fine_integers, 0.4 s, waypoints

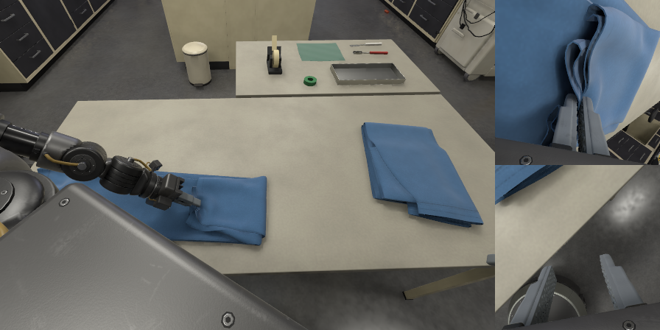R 484 -363 141, 26 -1 -97, 0 -100 1, 50. L 317 330 37, 37 -61 -70, 37 -60 71, 4. Base. Head 30 52. Camera 115 37 627, 53 31 -79, 50 -87 0
48394,-36268,14059,31093,0,4073,4977,31664,32967,3666,22799,6421,2671,448,0,0,0,5231,9063

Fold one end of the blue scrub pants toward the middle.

48409,-36259,14058,31092,1,4072,4977,31570,33053,3694,22791,6408,2660,2448,4,1,-1,5227,9063
